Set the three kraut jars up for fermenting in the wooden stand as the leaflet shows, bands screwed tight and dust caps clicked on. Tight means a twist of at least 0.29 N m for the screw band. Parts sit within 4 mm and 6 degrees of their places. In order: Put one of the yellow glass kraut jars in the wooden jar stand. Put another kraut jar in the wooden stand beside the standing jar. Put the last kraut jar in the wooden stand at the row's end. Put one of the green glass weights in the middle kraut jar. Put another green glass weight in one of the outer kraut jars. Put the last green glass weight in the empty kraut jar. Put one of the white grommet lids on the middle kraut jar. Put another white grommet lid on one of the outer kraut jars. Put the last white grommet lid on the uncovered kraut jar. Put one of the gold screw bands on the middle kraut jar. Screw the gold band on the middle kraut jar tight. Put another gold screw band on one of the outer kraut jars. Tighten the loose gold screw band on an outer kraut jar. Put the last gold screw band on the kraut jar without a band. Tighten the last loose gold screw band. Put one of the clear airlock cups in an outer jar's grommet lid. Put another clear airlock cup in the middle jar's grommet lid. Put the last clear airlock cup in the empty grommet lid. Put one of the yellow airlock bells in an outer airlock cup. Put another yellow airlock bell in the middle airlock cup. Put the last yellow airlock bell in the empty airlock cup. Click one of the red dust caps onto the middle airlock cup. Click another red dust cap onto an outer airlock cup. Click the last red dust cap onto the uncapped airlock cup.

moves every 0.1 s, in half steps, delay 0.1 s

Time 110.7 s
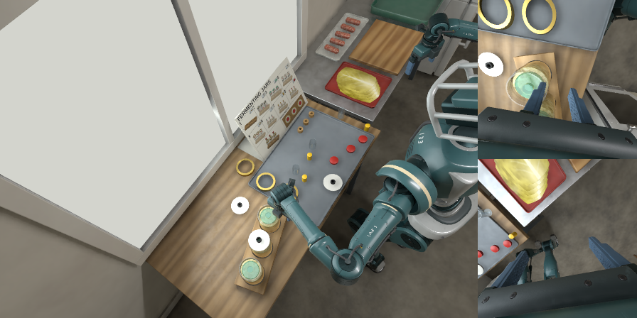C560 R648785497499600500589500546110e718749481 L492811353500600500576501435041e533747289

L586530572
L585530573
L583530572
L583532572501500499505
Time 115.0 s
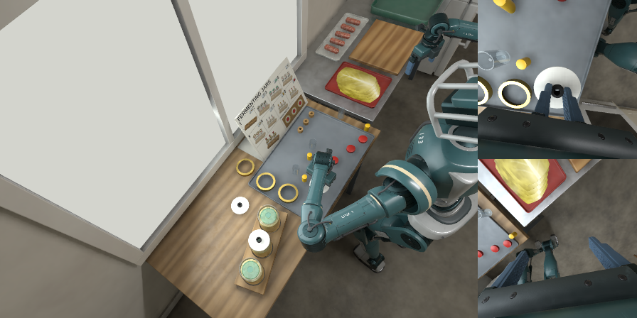C560 R648785497499600500589500546110e718749481 L527826387501600501576500435021e514763316

L414458449
L414462447
L414462447
L414464447
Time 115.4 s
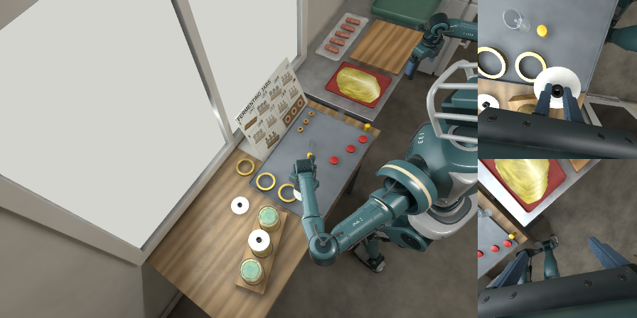C560 R648785497499600500589500546110e718749481 L509817376501600501576500435021e520756304

L412466445
L409466445
L411466447
L417472449
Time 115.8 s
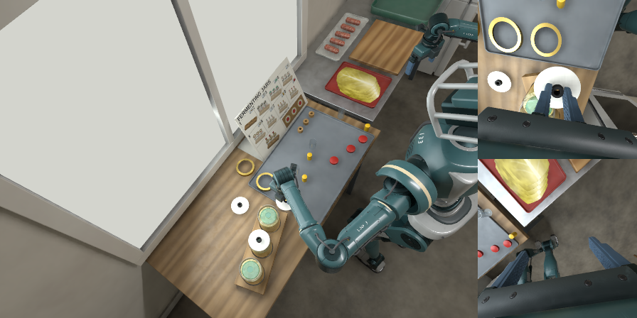C560 R648785497499600500589500546110e718749481 L490810365501600501576500435021e524752298

L422480452
L437490462
L456500474
L475508486
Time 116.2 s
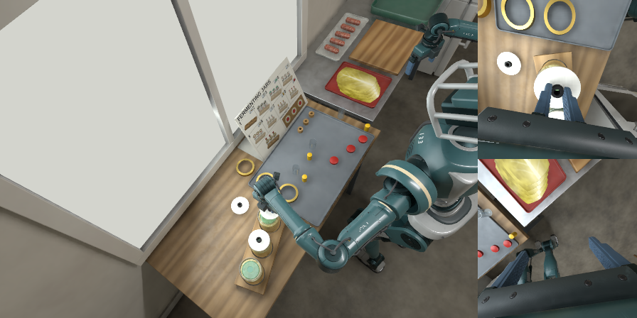C560 R648785497499600500589500546110e718749481 L475806356501600501576500435021e524752298

L490510493
hold
L500502500
hold
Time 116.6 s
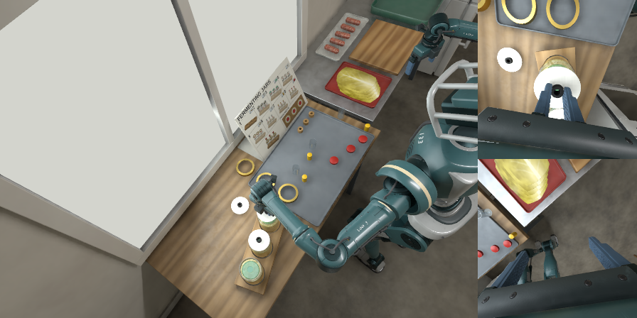C560 R648785497499600500589500546110e718749481 L473807355500600501576500435021e524752298

hold
L500512500
L500522500
L499522501
L499516501
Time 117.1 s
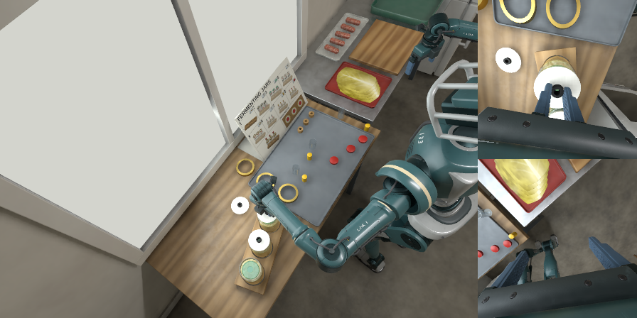C560 R648785497499600500589500546110e718749481 L473810355501600501576500435021e524752298

L500512500
L501510499
L500508500
L500506500
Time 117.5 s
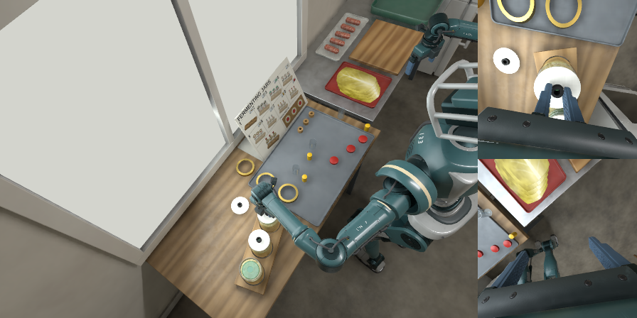C560 R648785497499600500589500546110e718749481 L473813355501600501576500435021e524752298

L500506500
L500506500
L500506500
L500506500
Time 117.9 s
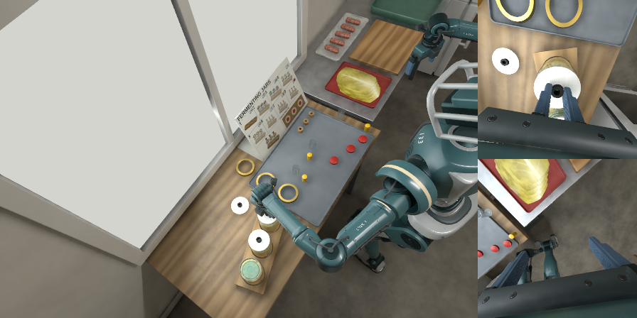C560 R648785497499600500589500546110e718749481 L473814355501600501576500435021e524752298

L500504500
hold
hold
L500502500500500500514
L500500500500500500513
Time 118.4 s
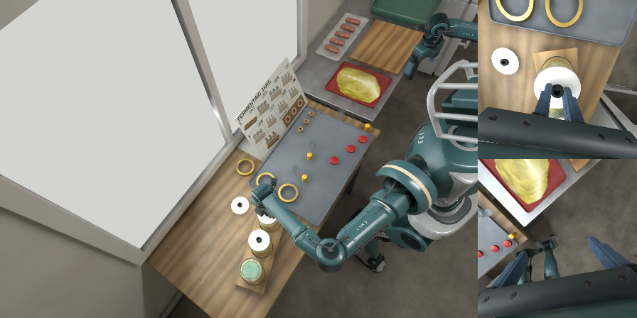C560 R648785497499600500589500546110e718749481 L473815355500600501576500435021e524752298

hold
hold
hold
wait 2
L500484500
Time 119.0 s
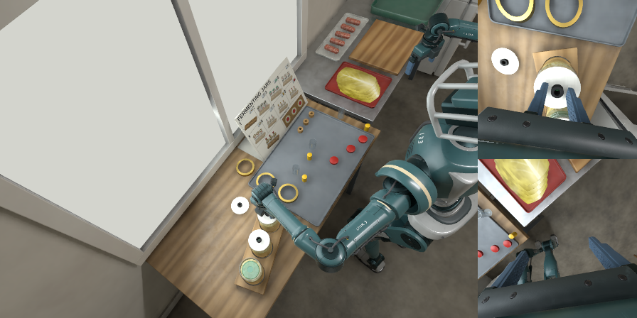C560 R648785497499600500589500546110e718749481 L473815355501600501576500435034e524752298

L500468500
L500466500
L500474500
L500486500
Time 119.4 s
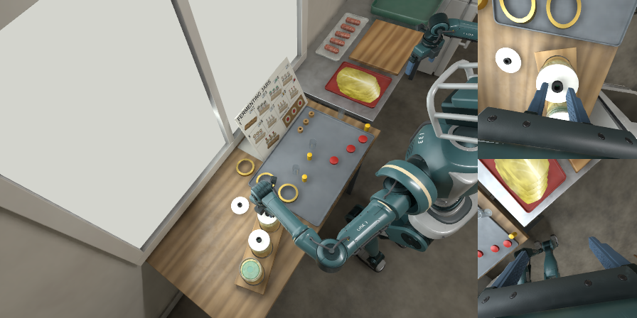C560 R648785497499600500589500546110e718749481 L473810355500600501576500435034e524752298

hold
hold
L500500500 B501500499
B508503489
B520507472
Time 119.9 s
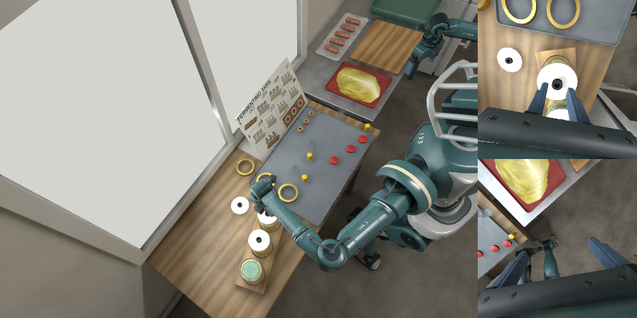C560 R648785497499600500589500546110e718749481 L473808355500600501576500435034e524752298

B531510456
B534511452
B528509461
B515505479
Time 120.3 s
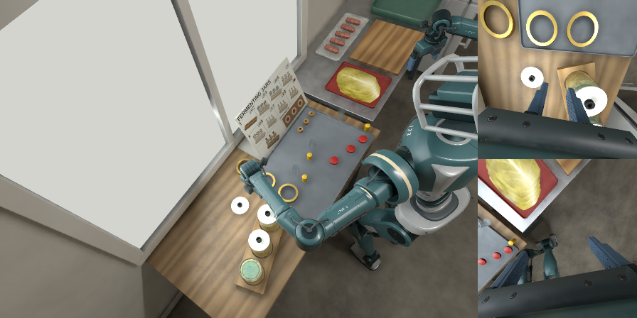C560 R652785502500600500593500537110e720749478 L463808379501600501569500427034e507752317

hold
hold
hold
hold
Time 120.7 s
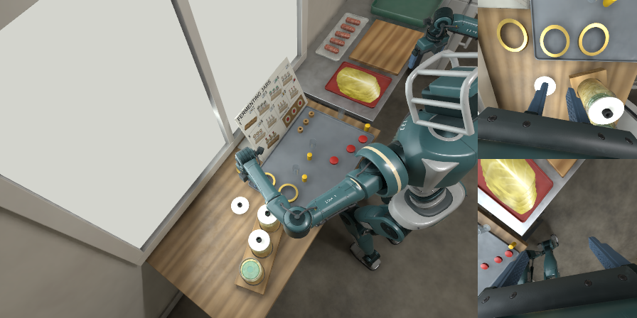C560 R654785503499600500594500533110e720749477 L460808388501600501566500425034e502752325

hold
hold
L489512495500498500504
L475528491500496500506
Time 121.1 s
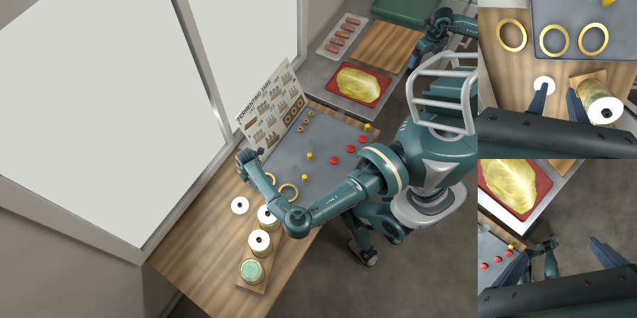C560 R654785503499600500594500533110e721749477 L460808388501600501566500425034e502752324

L459546482500492500500
L446560476500490500504
L438572473500488500500
L438576473500486500500
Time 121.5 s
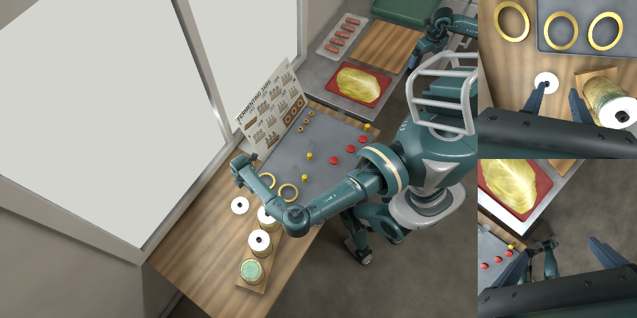C560 R654785503499600500594500533110e720749477 L452817384501600501570500428044e501753327

L447578479499488502500
L458574484501492503500
L473562489
L484544494
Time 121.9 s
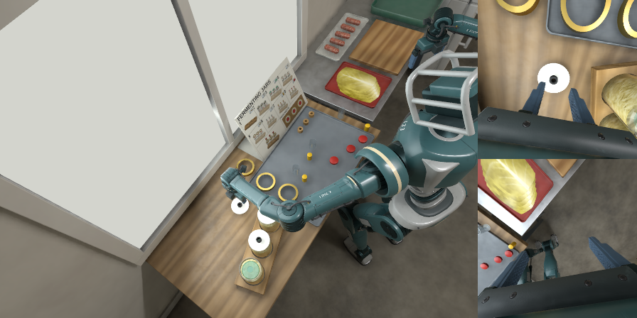C560 R654785504499600500594500533110e721749477 L441833380501600501575500434044e498758333

L494530498
L498518499500498500500
hold
L500502500
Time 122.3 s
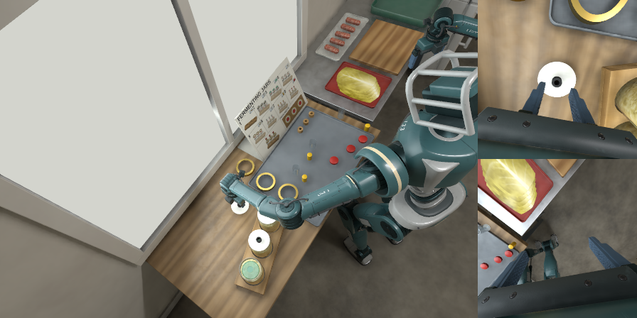C560 R654785504499600500594500533110e721749477 L439840379501600501576500435044e497761336

hold
L500500500
L500502500
L500512500
L500522500
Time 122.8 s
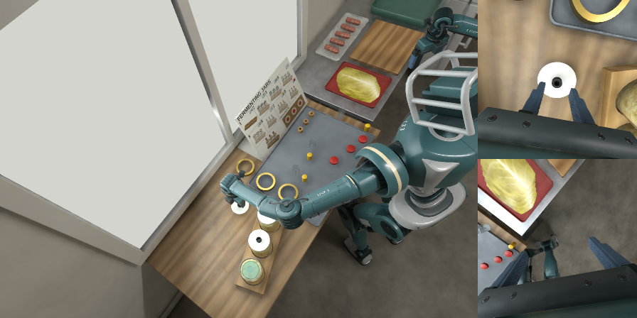C560 R654785504499600500594500533110e720749477 L439841379501600501576500435044e497761336

L500530500
L500532500
L500528500
L500520500499500502469
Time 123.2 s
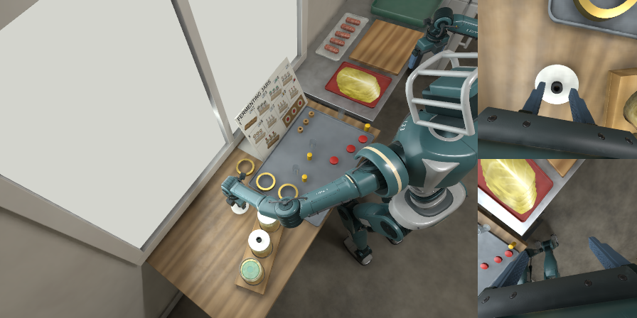C560 R654785504499600500594500533110e720749477 L439847379501600501576500435044e497763337

L500512500
L500506500
hold
L499502502
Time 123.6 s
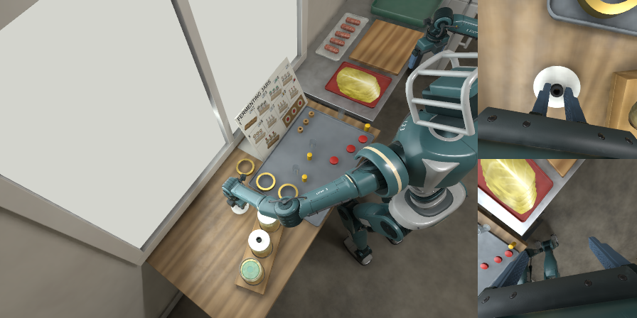C560 R654785504499600500594500533110e720749477 L439849379500600501576500435021e497764338

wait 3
L500502500500500500490
hold
hold
L497484493
L493466486
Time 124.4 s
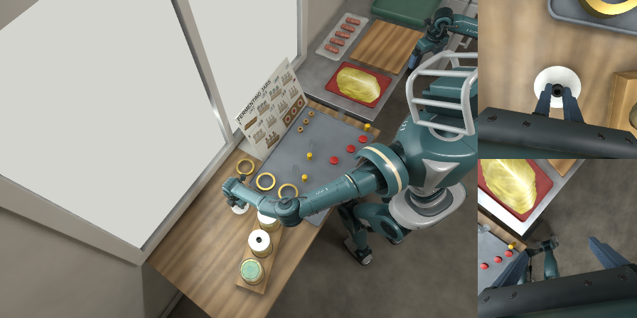C560 R654785504499600500594500533110e720749477 L439849379500600500576500435020e497764338

L484446466
L478436447
L474434427501498498500
L476438417
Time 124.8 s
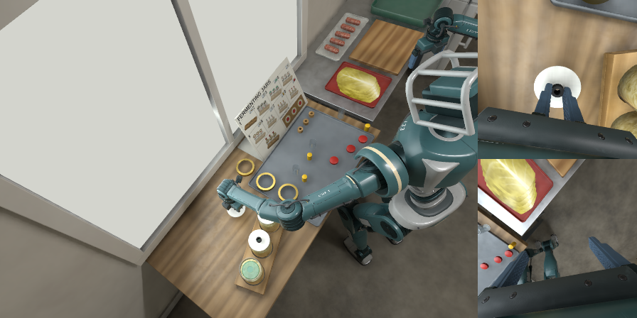C560 R654785504499600500594500533110e720749477 L435837370500600501576500435020e498760334

L481442410500496500500
L486446409
L494448405500496500500
L501448405
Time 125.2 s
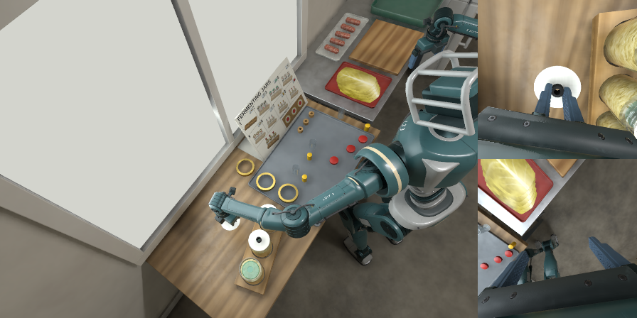C560 R654785504499600500594500533110e720749477 L432825351500600501578501437020e501753326

L510450406498496499500e527472460
L517452406e533474457
L526454407500498500500e541470453
L536454406500496500500
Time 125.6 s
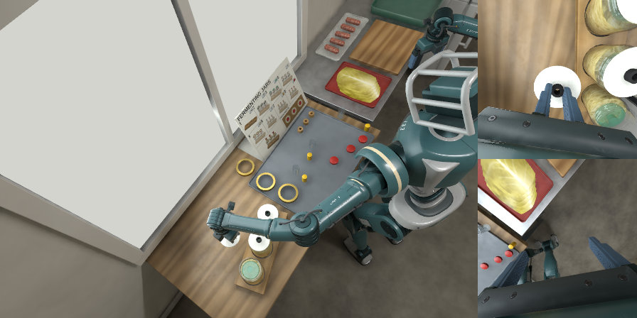C560 R654785504499600500594500533110e721749477 L434815331500600501579500439020e507747318

L547458411
L554464416500496500500
L558472421
L559480429
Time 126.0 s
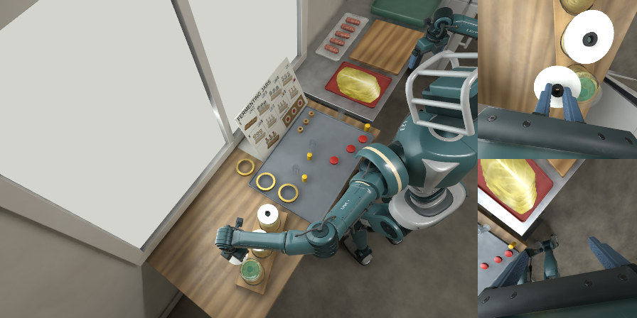C560 R654785504499600500594500533110e720749477 L444807313500600501581501441020e518739307

L547494447499498497500e543490471
L532506466
L517514482
L508512491
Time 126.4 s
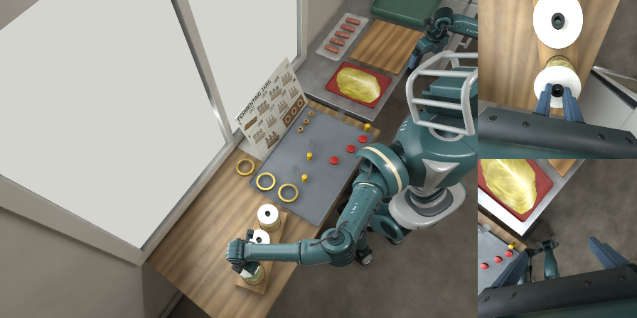C560 R654785504499600500594500533110e720749477 L453806302501600501581500442020e528736301

hold
L500502500
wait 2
L500510500
L500522500
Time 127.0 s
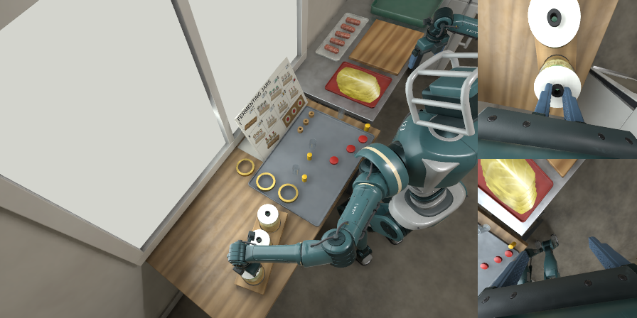C560 R654785504499600500594500533110e720749477 L453807302501600501581500442020e528736300

L500524500
L499518502
L500512500
L498510499
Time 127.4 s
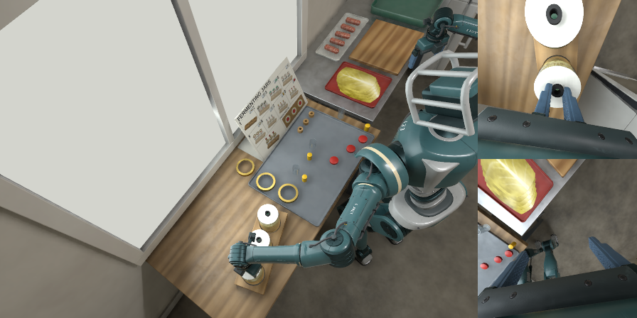C560 R654785503499600500594500533110e720749477 L453811302501600501581500442020e528737300

L498508499
L500506500
L500506500
L500506500
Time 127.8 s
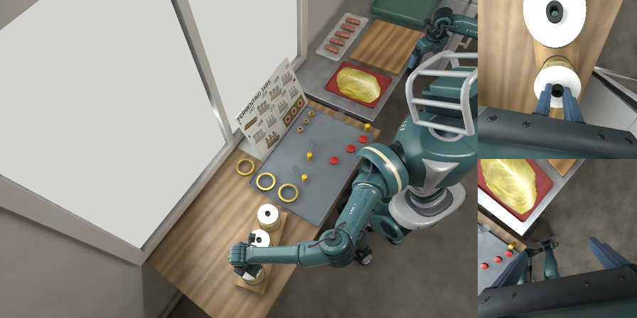C560 R654785504499600500594500533110e720749477 L453813302501600501581500442020e527738300

L500508500
L501506498
L500504500
hold
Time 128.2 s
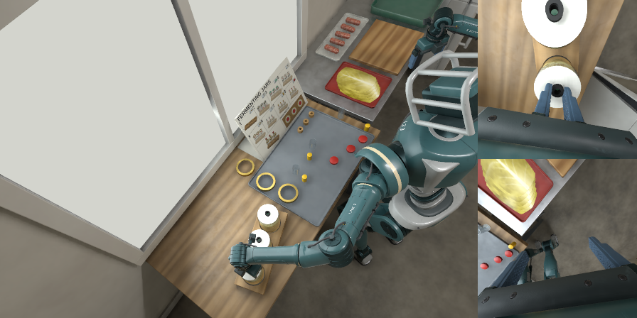C560 R654785504499600500594500533110e720749477 L453815302501600501581500442020e527738300

hold
L500502500500500500515
L500500500500500500514
hold
hold
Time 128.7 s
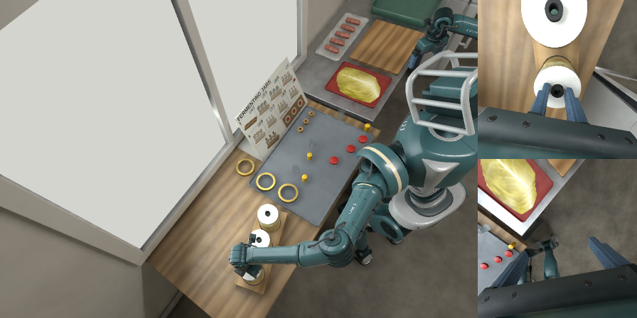C560 R654785503499600500594500533110e720749477 L453815302501600501581500442032e527738300

hold
hold
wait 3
L506486509500500500504
L513474523500498500513
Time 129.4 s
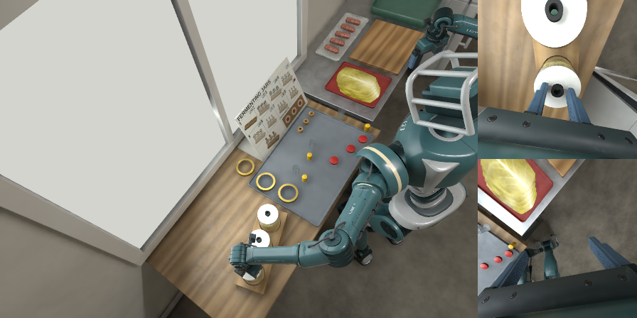C560 R654785504499600500594500533110e720749477 L453814302501600501581500442034e527738300

L527470549500492500500
L537476575500486500515
L541484590500482500500e522476496
L541492597500482500518
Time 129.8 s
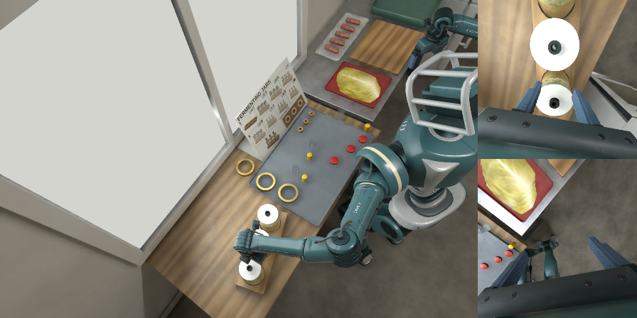C560 R654785504500600500594500533110e720749477 L459809314500600500585500448060e531733299

L538498602502482501500
L535502603502482501518
L529506604501482498500
L525508603501482498518
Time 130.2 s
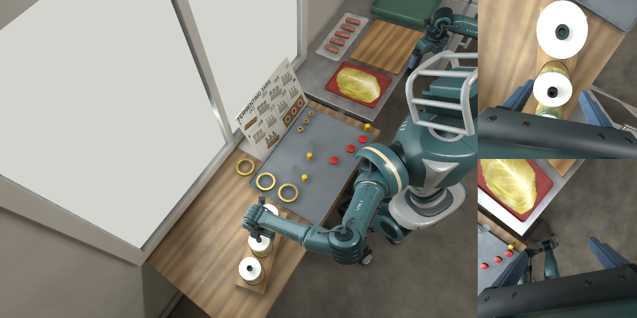C560 R654785504499600500594500533110e720749477 L468808335499600500591501459087e532729300

L523510602501482498500
L521510603500482500514e458516523
L515512604500482500500
L509514605502482501500
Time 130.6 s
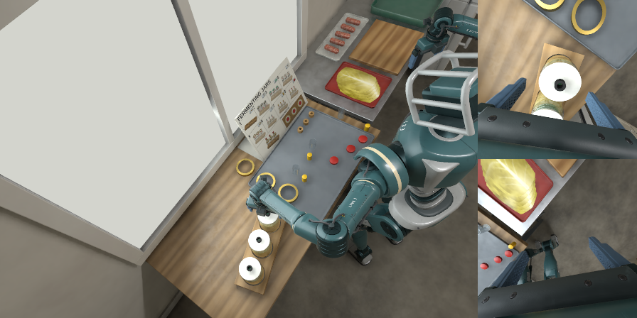C560 R654785504499600500594500533110e720749477 L472810356500600500596500472110e524730305

L507518608503482499500
L503520608500482500500
L500528605500482500500
L496536603500482500500
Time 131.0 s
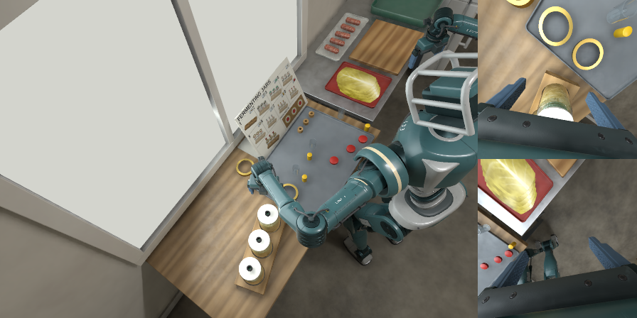C560 R654785504499600500594500533110e720749477 L474814378500600500599500485110e511738315

L492548595502484501500
L489560589502486501500
L490574573502488501500
L492580555500492500500
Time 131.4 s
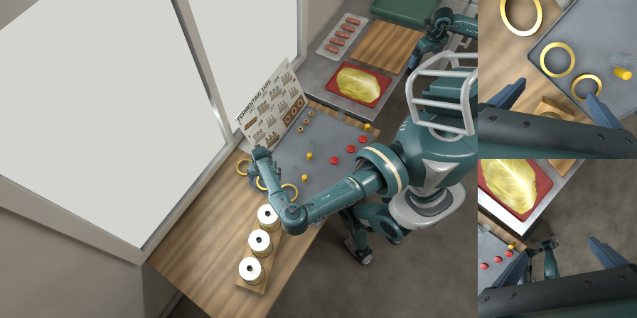C560 R654785504499600500594500533110e720749477 L472825398500600501600500496110e500754329

L495570533500496500500
L496552517
L497534505
L500522500
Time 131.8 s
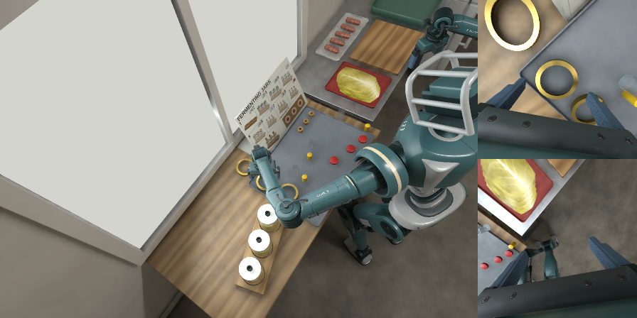C560 R654785504499600500594500533110e720749477 L471839404500600501600500499110e497765337

L500510500
L500504500
hold
hold
L500510500
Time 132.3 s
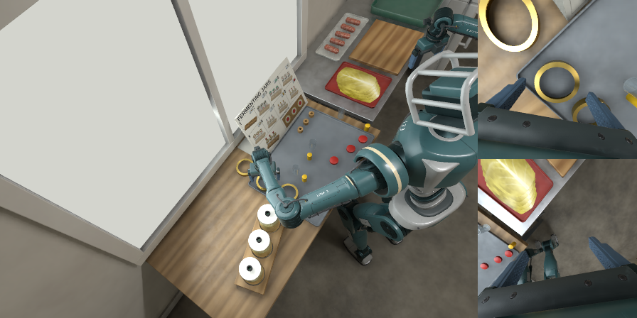C560 R654785504499600500594500533110e720749477 L471841404500600501600500499110e497766338

L500522500
L500532500
L498534499
L500528500e498502506
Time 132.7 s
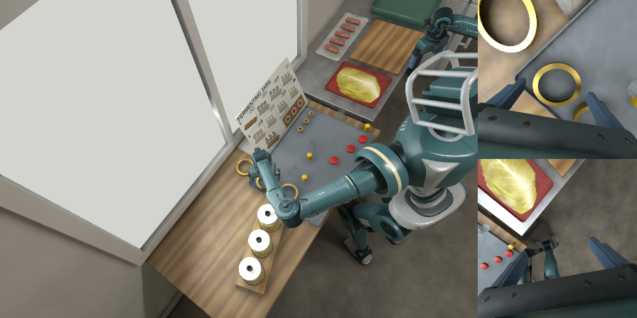C560 R654785504499600500594500533110e720749477 L471845404500600501600500499110e497767339

L500518500500500500472
L499510502
L500508500
hold
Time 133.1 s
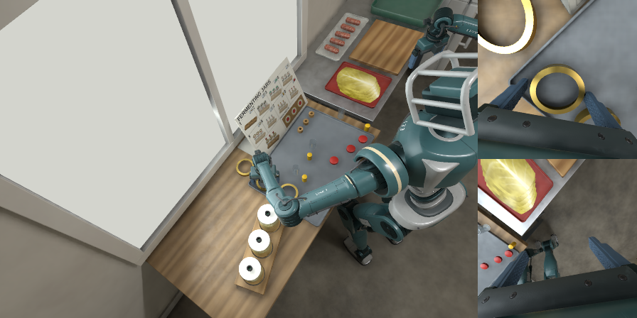C560 R654785504499600500594500533110e720750477 L471849404500600501600500499098e497768340

hold
hold
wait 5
L499482497
L499458497
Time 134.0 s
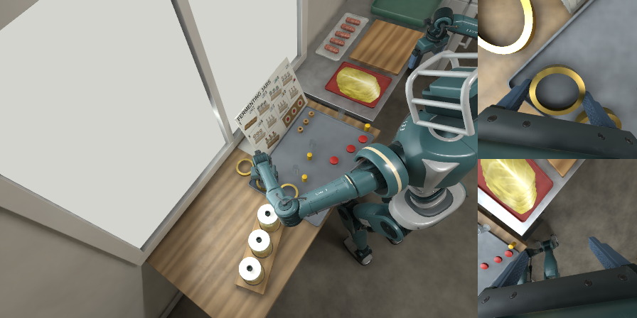C560 R654785504499600500594500533110e720750477 L471849404500600501600500499091e497768340

L498426492500498500500
L499406483500494500500
L497398465500486500500
L497402450500478500500
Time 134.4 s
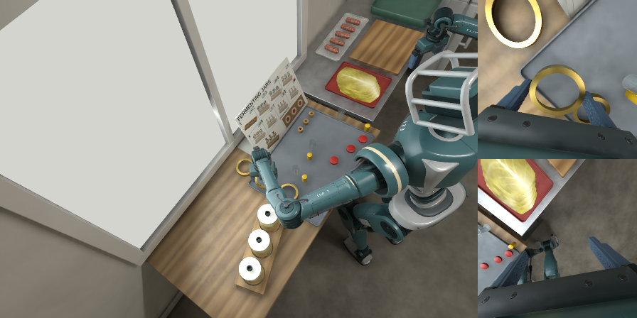C560 R654785504499600500594500533110e720750477 L471836402499600501600501501091e497762335

L494414436500468500500
L494428429500462500500
L492444425501460498500
L492454422499462497500
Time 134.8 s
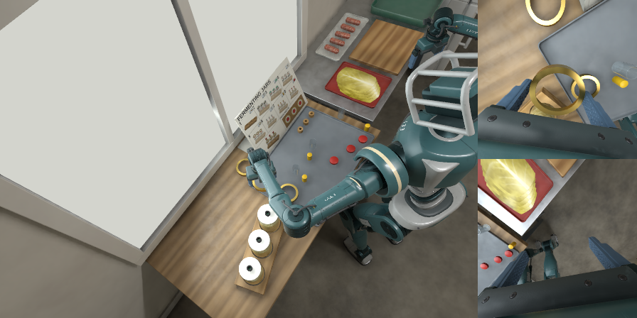C560 R654785504499600500594500533110e720750477 L470817389499600501598501522091e503749324

L493464421498462499500
L491472420500460500500
L491480420500460500500
L492482422500460500500
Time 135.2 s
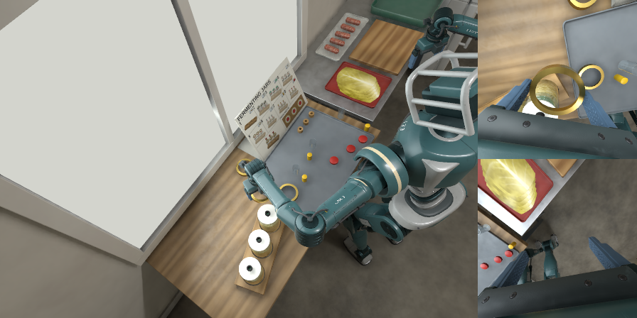C560 R654785504499600500594500533110e720750477 L469809373499600501587500549091e512738314

L493486423498462499500
L493486423498462499500
L493488423500462500500
L493490423499460502500e537482477
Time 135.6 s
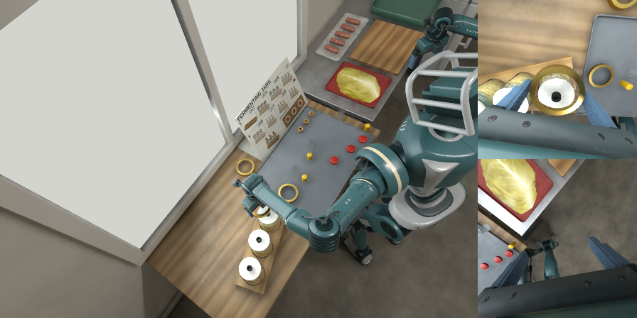C560 R654785504499600500594500533110e720750477 L468806356500600500570500572091e520731308

L493492423499460502500e533488479
L493496423500462500500
L493502423500462500500
L494508429498464499500
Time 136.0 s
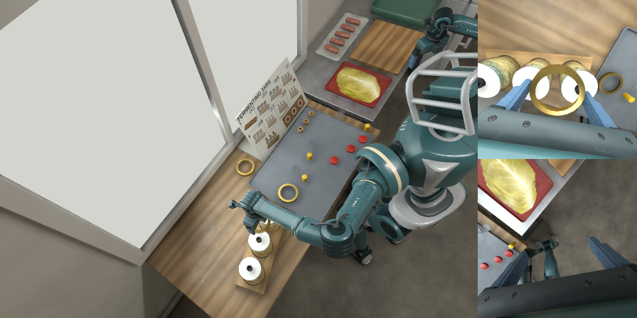C560 R654785504499600500594500533110e720749477 L467804340499600500546500589091e528727304

L494514443498474499500
L495518461500484500500
L497518479
L499516490
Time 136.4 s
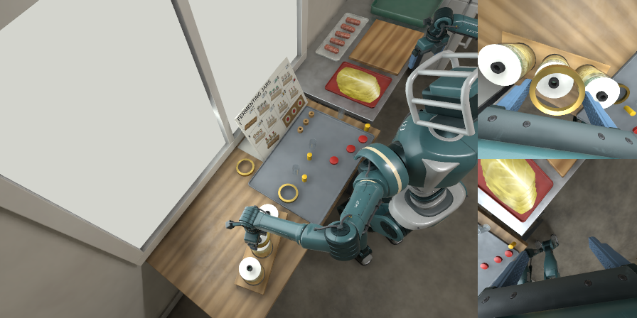C560 R654785504499600500594500533110e720749477 L466807328499600500528500596091e530727303

L499510497
hold
hold
hold
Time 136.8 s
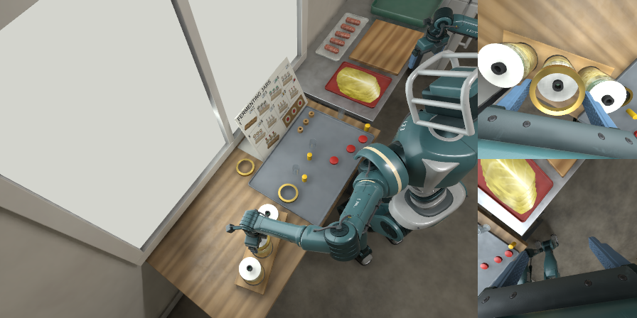C560 R654785504499600500594500533110e720749477 L466809327499600500527500596091e530727302

hold
L500510500
L500522500
L500524500
L500518500
L500514500
